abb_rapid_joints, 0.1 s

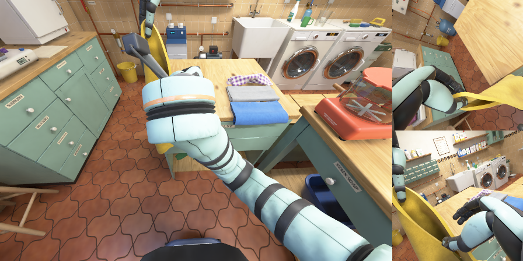R joints 74 -5 -27 122 41 -159 172, 519 31 1082, 72 56 -41, 62 -78 1, 36, tips 12 15 104, 18 64 105, 3 63 105. L joints 141 35 -88 54 148 -143 110, 584 84 1159, -28 23 -93, -93 -32 20, 0, tips 13 -32 104, 18 -46 104, 3 -42 106. Torso joints 140. Base. Head -3 34. Camera 221 -4 1243, 64 -4 -77, -5 -100 1
T_ROB_R: MoveAbsJ [73.6,-5.0,-26.8,121.9,41.1,-159.3,172.0], vmax, fine, tool0;
T_ROB_R: g_MoveTo 36.0;
T_ROB_R: Set_thumb [12.3,14.9,104.4];
T_ROB_R: Set_index [17.9,63.7,105.2];
T_ROB_R: Set_middle [3.4,63.3,105.0];
T_ROB_L: MoveAbsJ [140.7,34.8,-87.6,54.5,148.0,-142.6,109.5], vmax, fine, tool0;
T_ROB_L: g_MoveTo 0.0;
T_ROB_L: Set_thumb [12.7,-32.2,103.8];
T_ROB_L: Set_index [17.9,-45.6,104.0];
T_ROB_L: Set_middle [3.1,-42.5,105.5];
Set_torso [140.4];
Set_base [0.0,0.0,0.0];
Set_head [-3.0,34.4];

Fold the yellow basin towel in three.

T_ROB_R: g_MoveTo 36.4;
T_ROB_R: Set_thumb [12.5,14.6,104.5];
T_ROB_R: Set_index [17.8,64.0,105.2];
T_ROB_R: Set_middle [3.5,62.6,105.0];
T_ROB_L: MoveAbsJ [140.7,34.8,-87.7,54.4,148.0,-142.6,109.6], vmax, fine, tool0;
T_ROB_L: Set_thumb [14.8,-48.4,97.1];
T_ROB_L: Set_index [16.7,-37.6,101.0];
T_ROB_L: Set_middle [4.1,-36.0,102.4];
Set_base [-0.2,0.1,0.0];
Set_head [-3.0,34.5];
